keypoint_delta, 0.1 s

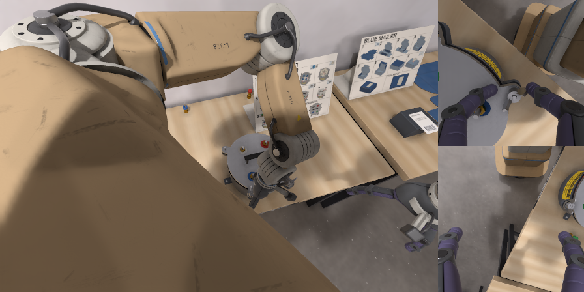R 367 457 76, 0 100 0, -57 0 82, 126, tips 0 -74 146, 0 74 147. L 128 628 177, 0 100 0, -54 0 -84, 38, tips 0 28 146, 0 -26 146. Base. Head 55 60. Camera 804, 0 87 50, 100 0 0

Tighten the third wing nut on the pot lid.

R499500501 L499481501502500503497501496t500497499i500500500 B500500500
